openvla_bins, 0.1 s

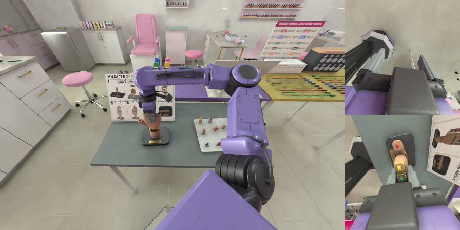R -99 15 579, 1 71 71, -5 -71 70, 29. L -493 439 170, 0 71 71, -75 -46 47, 94. Head -42 45. Camera 588, 0 -71 -71

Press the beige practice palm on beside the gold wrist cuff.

128 129 129 128 128 128 53 128 128 128 128 128 128 255 128 128
